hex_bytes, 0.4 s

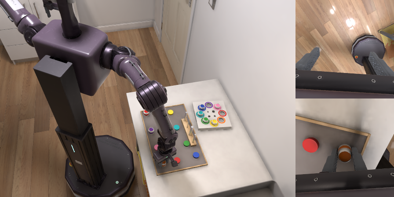R 103 1267 617, 0 100 0, -85 0 -52, 31. L -554 960 1447, 0 100 0, 92 0 -38, 110. Base. Camera 1302, 1 77 64, 100 -2 0

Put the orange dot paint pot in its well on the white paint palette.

8147EC760800800800CD57FB8017FE800800800000800800800
